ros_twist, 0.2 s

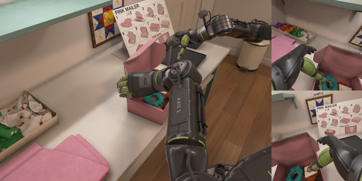R 521 -131 182, 39 59 -71, 83 -56 0, 96, tips 15 -12 123, 21 104 125, 4 106 126, -13 107 122, -28 104 102. L 535 125 182, 40 -58 -71, -83 -56 0, 96, tips 16 12 123, 21 -106 124, 4 -106 126, -13 -106 122, -28 -104 102. Base. Camera 274 599 596, 38 -67 -64, -87 -50 0

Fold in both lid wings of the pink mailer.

right_twist: {linear: {x: -0.032, y: 0.029, z: 0.008}, angular: {x: 0.00, y: 0.00, z: 0.00}}
right_gripper: {position: 0.096}
right_thumb: {thumb_x: 0.000, thumb_y: 0.000, thumb_z: 0.000}
right_index: {index_x: 0.000, index_y: 0.000, index_z: 0.000}
right_middle: {middle_x: 0.000, middle_y: 0.000, middle_z: 0.000}
right_ring: {ring_x: 0.000, ring_y: 0.000, ring_z: 0.000}
right_little: {little_x: 0.000, little_y: 0.000, little_z: 0.000}
left_twist: {linear: {x: -0.038, y: -0.020, z: 0.002}, angular: {x: 0.00, y: 0.00, z: 0.00}}
left_gripper: {position: 0.096}
left_thumb: {thumb_x: 0.000, thumb_y: 0.000, thumb_z: 0.000}
left_index: {index_x: 0.000, index_y: 0.000, index_z: 0.000}
left_middle: {middle_x: 0.000, middle_y: 0.000, middle_z: 0.000}
left_ring: {ring_x: 0.000, ring_y: 0.000, ring_z: 0.000}
left_little: {little_x: 0.000, little_y: 0.000, little_z: 0.000}
cmd_vel: {linear: {x: 0.000, y: 0.000}, angular: {z: 0.00}}
